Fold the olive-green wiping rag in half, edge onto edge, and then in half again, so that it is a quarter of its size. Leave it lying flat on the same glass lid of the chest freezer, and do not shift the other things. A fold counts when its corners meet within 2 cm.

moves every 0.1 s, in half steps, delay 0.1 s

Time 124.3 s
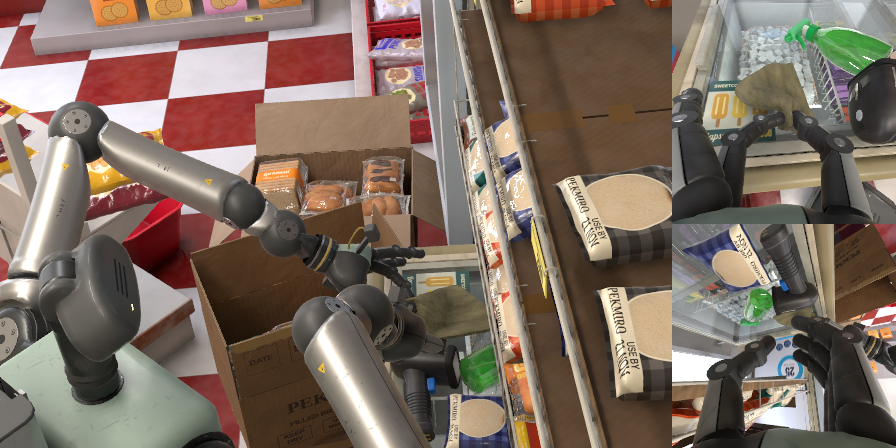C538 R496774532523579557407500538018t500481645i523517647m500518647r477517647e500737422 L495807592581557488484503401003t500515647i523410639m500495643r477396628e371732621

L466490478510484500500
L464496478510484500500
L466500478512484501500
L469500483510486500500
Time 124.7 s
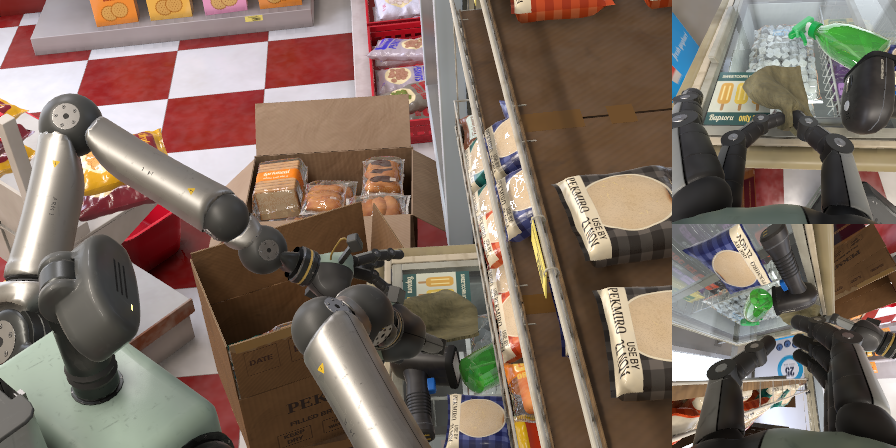C538 R496774532523579557407500538018t500481645i523517647m500518647r477517647e500737422 L487805588582557503496511401003t500515647i523410639m500494643r477396628e370725617

L474500486508488500500
L485500493
hold
hold
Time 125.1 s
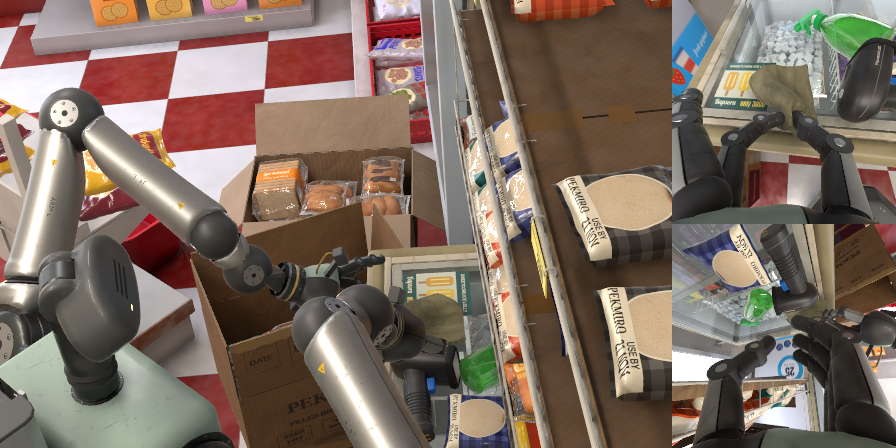C538 R496774532523579557407500538018t500481645i523517647m500518647r477517647e500737422 L483805585582556513504517402003t500515647i523410639m500494643r477396628e373720611

hold
hold
L503484503499506506500e488494497
L510468508495512513500e476490499
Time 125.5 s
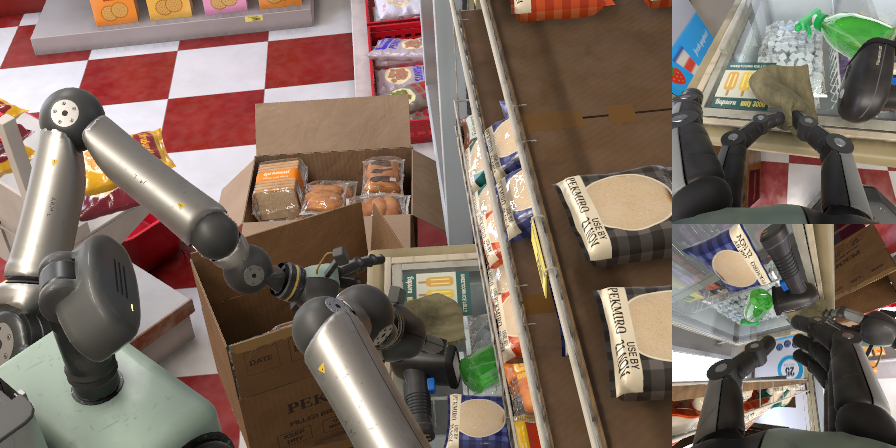C538 R496774532523579557407500538018t500481645i523517647m500518647r477517647e500737422 L483805585581557513503517402003t500515647i523410639m500494643r477396628e373720611

L516454512494518519500
L522446513491522523500
L522444513490524526500
L520446513494524527500
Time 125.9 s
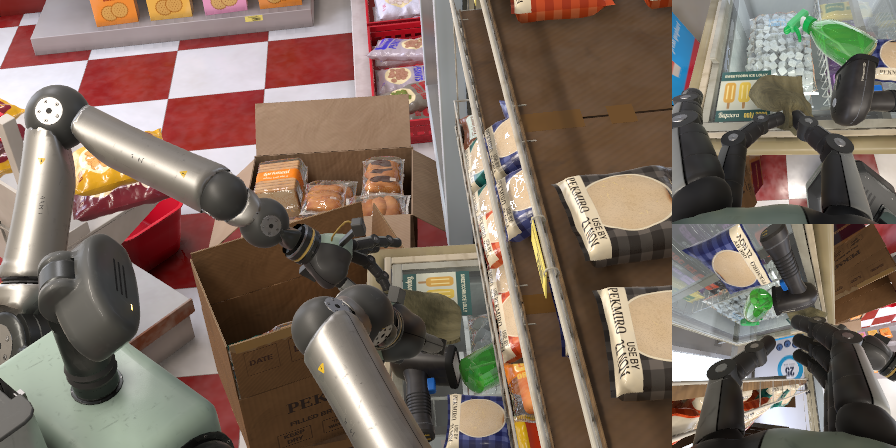C538 R496774532523579557407500538018t500481645i523517647m500518647r477517647e500737422 L487795587572569498487511401003t500515647i523410639m500494643r477396628e368718611

L516448510498522528500
L515452507502522529500
L515456507504522529500
L513458507502520527500
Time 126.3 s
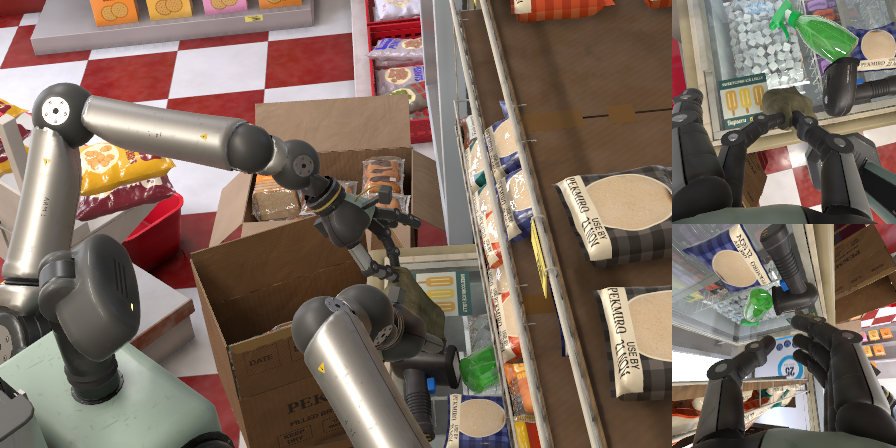C538 R496774532523579557407500538018t500481645i523517647m500518647r477517647e500737422 L491785589554583487469505405003t500515647i523410639m500495643r477396628e373715606

L511464506503518525500
L507470506504516521500
L503482503501508513500
hold
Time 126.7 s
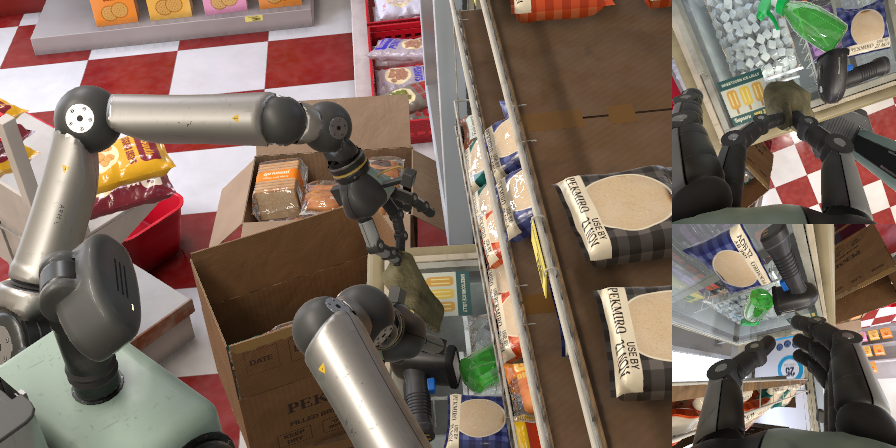C538 R496774532523579557407500538018t500481645i523517647m500518647r477517647e500737422 L493779591538591483458501409003t500515647i523410639m500495643r477396628e384711596

L496498501500500500500
hold
hold
hold
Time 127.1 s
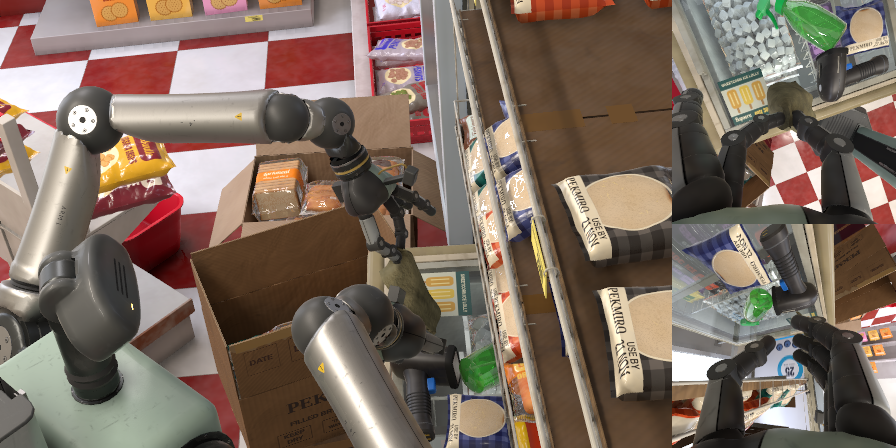C538 R496774532523579557407500538018t500481645i523517647m500518647r477517647e500737422 L493778591537591482457500410003t500515647i523410639m500495643r477396628e385711595

hold
L496500499
hold
hold
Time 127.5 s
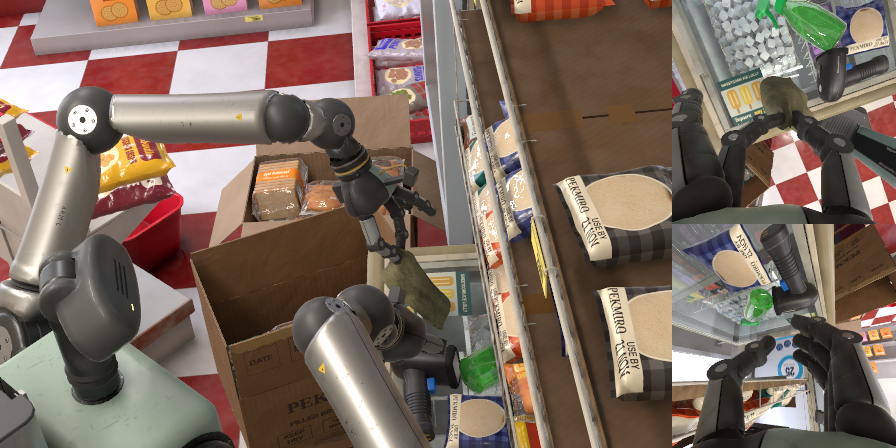C538 R496774532523579557407500538018t500481645i523517647m500518647r477517647e500737422 L493778591537591483457500410003t500515647i523410639m500495643r477396628e385711595

hold
hold
hold
hold
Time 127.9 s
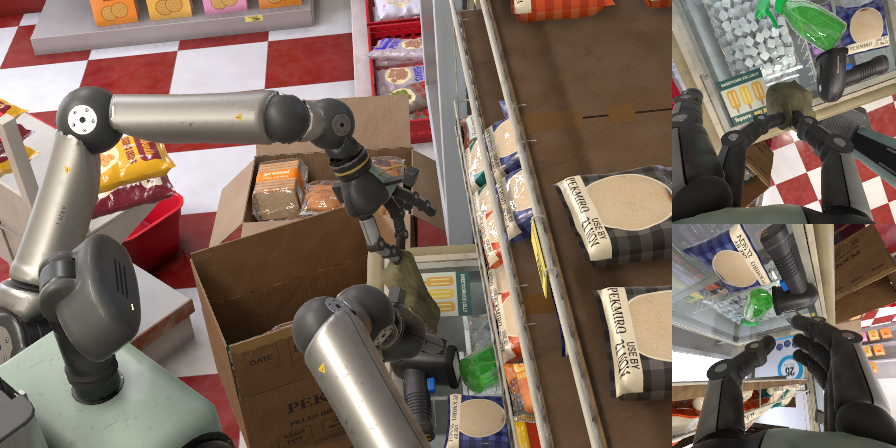C538 R496774532523579557407500538018t500481645i523517647m500518647r477517647e500737422 L493778591537591483457500410003t500515647i523410639m500495643r477396628e385711595

hold
hold
hold
hold
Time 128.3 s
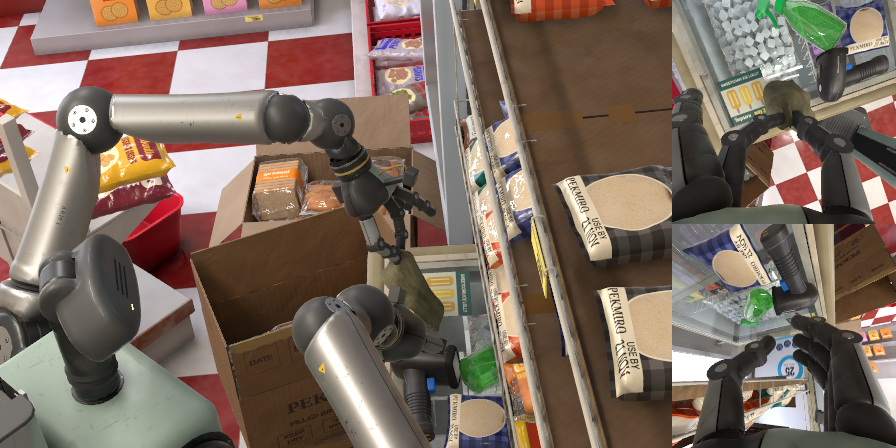C538 R496774532523579557407500538018t500481645i523517647m500518647r477517647e500737422 L493778591537591483457500410003t500515647i523410639m500495643r477396628e385711595

hold
hold
hold
hold
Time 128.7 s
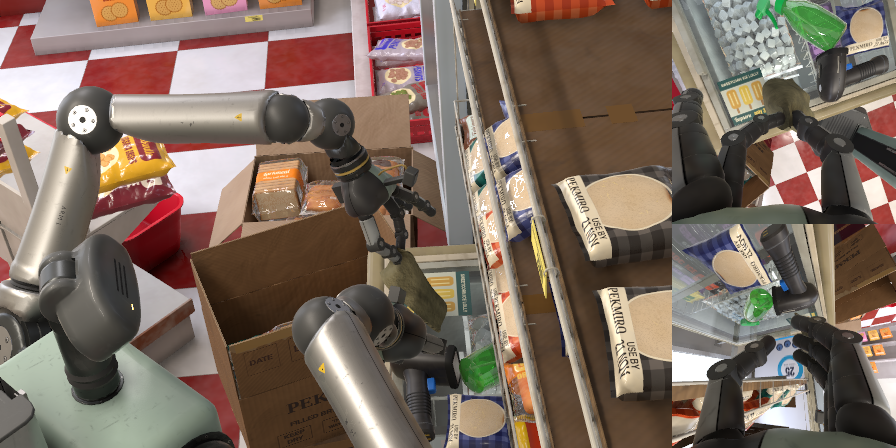C538 R496774532523579557407500538018t500481645i523517647m500518647r477517647e500737422 L493778591537591483457500410003t500515647i523410639m500495643r477396628e385711595

hold
hold
hold
hold
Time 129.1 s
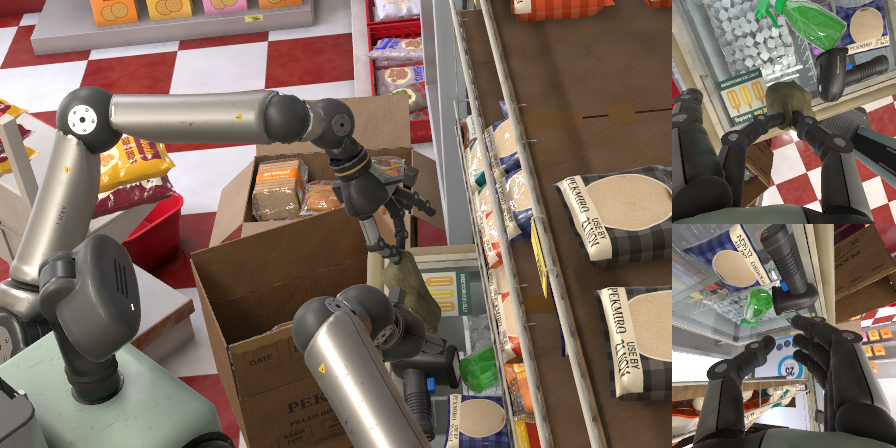C538 R496774532523579557407500538018t500481645i523517647m500518647r477517647e500737422 L493778591537591483457500410003t500515647i523410639m500495643r477396628e385711595

hold
hold
hold
hold
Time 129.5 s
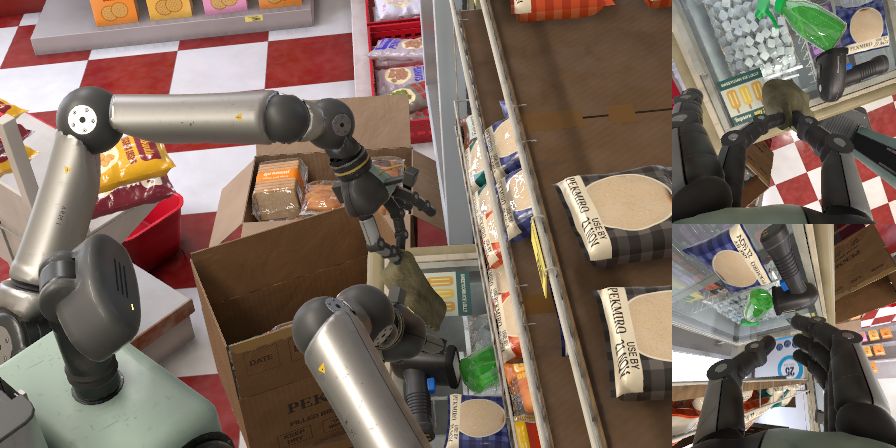C538 R496774532523579557407500538018t500481645i523517647m500518647r477517647e500737422 L493778591537591483457500410003t500515647i523410639m500495643r477396628e385711595

hold
hold
hold
hold
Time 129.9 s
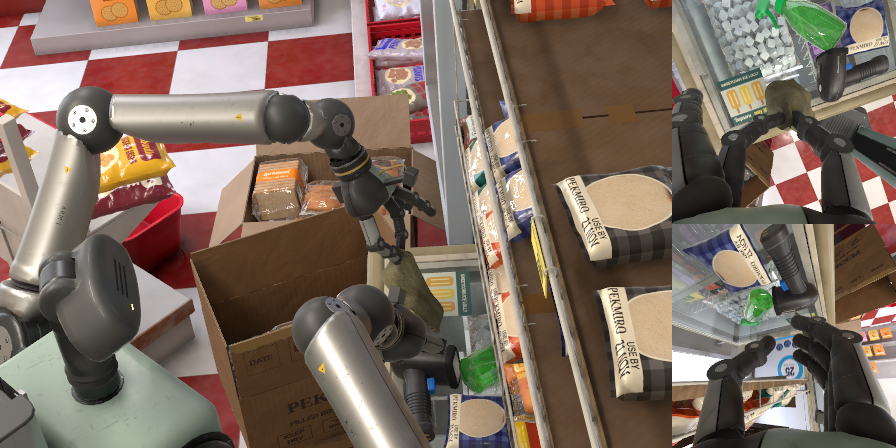C538 R496774532523579557407500538018t500481645i523517647m500518647r477517647e500737422 L493778591537591483457500410003t500515647i523410639m500495643r477396628e385711595

hold
hold
hold
hold
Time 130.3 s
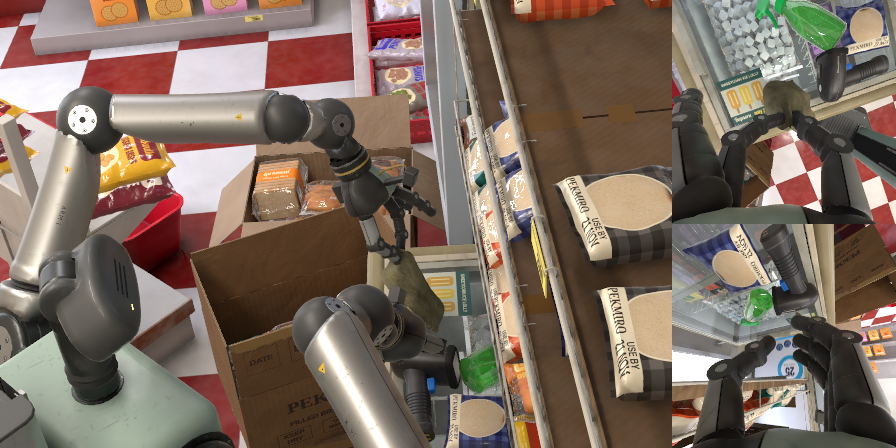C538 R496774532523579557407500538018t500481645i523517647m500518647r477517647e500737422 L493778591537591483457500410003t500515647i523410639m500495643r477396628e385711595

hold
hold
hold
hold
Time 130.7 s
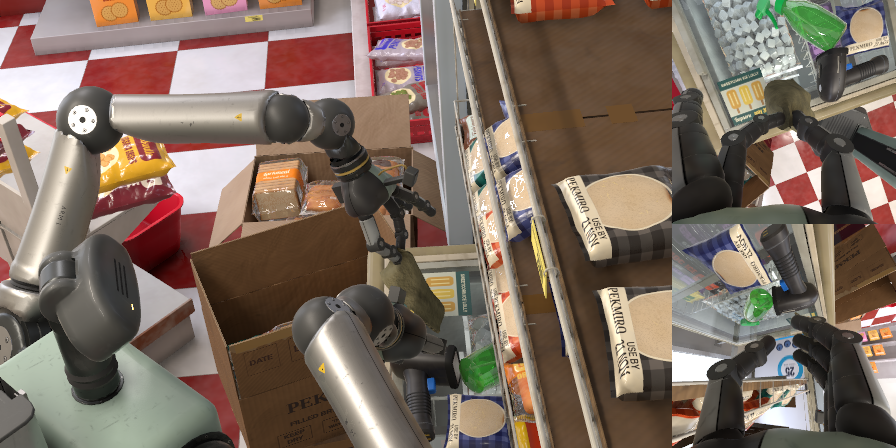C538 R496774532523579557407500538018t500481645i523517647m500518647r477517647e500737422 L493778591537591483457500410003t500515647i523410639m500495643r477396628e385711595

hold
hold
hold
hold
